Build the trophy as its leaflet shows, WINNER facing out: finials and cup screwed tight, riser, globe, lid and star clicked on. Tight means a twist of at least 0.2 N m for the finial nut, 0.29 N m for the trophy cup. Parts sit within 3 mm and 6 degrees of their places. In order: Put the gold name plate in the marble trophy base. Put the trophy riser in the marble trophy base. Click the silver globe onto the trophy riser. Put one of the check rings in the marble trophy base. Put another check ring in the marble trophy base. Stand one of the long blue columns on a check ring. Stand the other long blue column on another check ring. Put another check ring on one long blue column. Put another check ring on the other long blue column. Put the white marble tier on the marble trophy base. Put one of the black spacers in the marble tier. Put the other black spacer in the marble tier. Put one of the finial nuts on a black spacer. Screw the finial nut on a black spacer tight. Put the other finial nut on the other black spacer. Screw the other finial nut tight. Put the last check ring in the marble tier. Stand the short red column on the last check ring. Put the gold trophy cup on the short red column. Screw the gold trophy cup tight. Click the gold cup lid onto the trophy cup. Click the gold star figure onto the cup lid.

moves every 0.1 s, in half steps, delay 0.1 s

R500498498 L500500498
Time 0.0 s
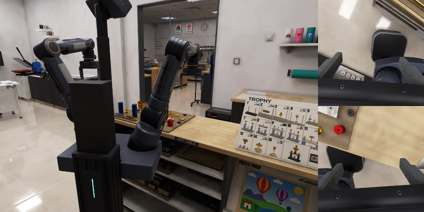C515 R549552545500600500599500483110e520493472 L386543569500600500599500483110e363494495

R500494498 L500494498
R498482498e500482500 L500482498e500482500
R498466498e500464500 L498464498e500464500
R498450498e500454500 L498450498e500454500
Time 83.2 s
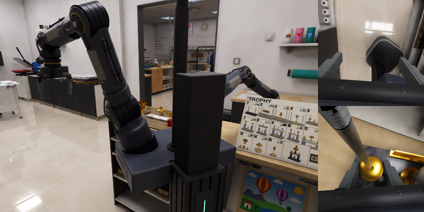C515 R676613524494581442401501512047e617529529 L387544458500600500557500582110e447473409

hold
R496498498500500500515
R496498498500500500512
hold
hold
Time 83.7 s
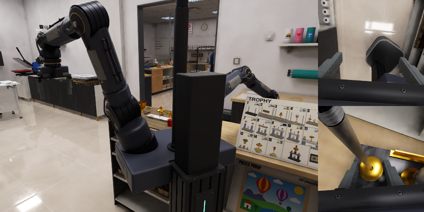C515 R676613524494581442401501511055e617528530 L387544458500600500557500582110e447473409

hold
hold
R500482498
R502454500
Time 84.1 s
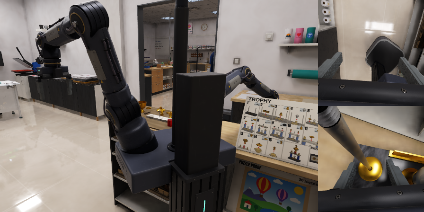C515 R676613524494581442401501511059e617528529 L387544458500600500557500582110e447473409

R504424502
R502400502
R498390500
R496380500
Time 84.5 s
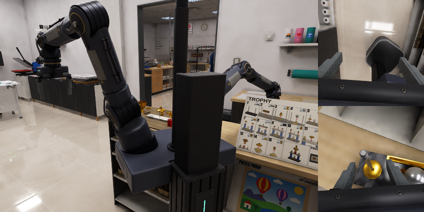C515 R676597525494581442401501511059e615522528 L387544458500600500557500582110e447473409

R496384500
R498390496
R501410494
R501432494
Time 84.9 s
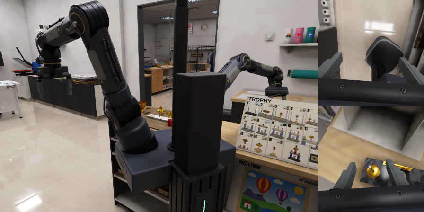C515 R676574525494581442401501511059e611511525 L387544458500600500557500582110e447473409

R500460496
R500482498
hold
R498500498
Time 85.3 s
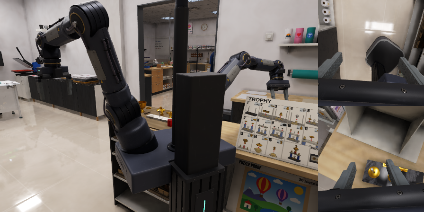C515 R677567525494581442401501511059e611509524 L387544458500600500557500582110e447473409

hold
B504502500
B514508500
B528516500
B540523500
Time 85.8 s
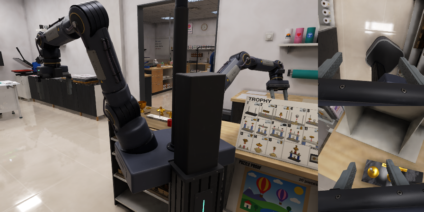C515 R674567526494581442401500512059e605509527 L385543460499600501557500582110e442473413

B546525500
B545525499
B538521499
B524513500
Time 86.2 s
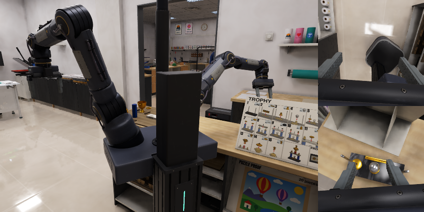C515 R658566538494581442401501512059e592509537 L368544472500600500557500582110e428473423

B511506501
hold
hold
hold
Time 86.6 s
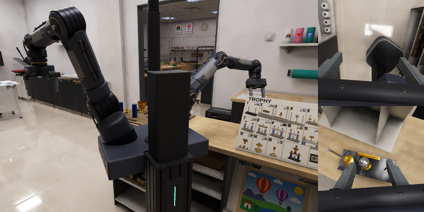C515 R652567542494581442401501511059e586509541 L363544475500600500557500582110e423473426

hold
hold
hold
hold
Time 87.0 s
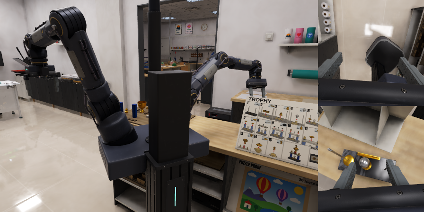C515 R652567542494581442401501511059e586509541 L363544476500600500557500582110e423473427

R481490510
R459484526500496500500
R438488547498474500500
R422498559498452500500
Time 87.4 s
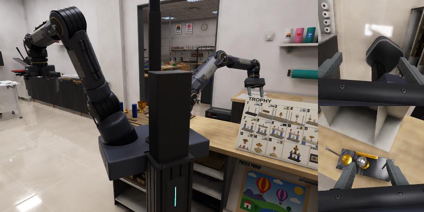C515 R649566544494581442401501511059e584506542 L363544475500600500557500582110e423473427

R415508569498438500500
R419514569498438500500
R417516571496438500500
R415516571496438500500
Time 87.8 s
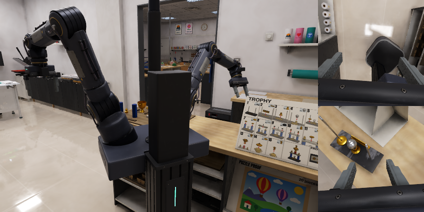C515 R633567558517580442404501472059e568493542 L363544475500600500557500582110e423473427

R419516569498438500500
R419520569498438500504e467474487
R419522571498440498500
R417522575498438498500
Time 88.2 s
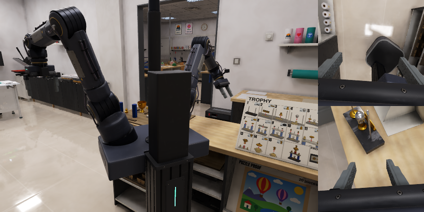C515 R616571573542578454426500433059e558486540 L363544476500600500557500582110e423473427

R415520575498438498500
R411518572500438498500
R411518570500438498500
R409522574500436498500
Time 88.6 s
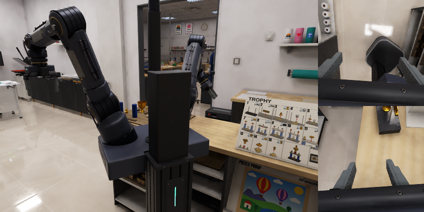C515 R598575588559577476461500408063e552484540 L363544476500600500557500582110e423473427

R409524574498438498500
R407526576500438498500
R409524574500440498500
R411522572500438498500e482510516
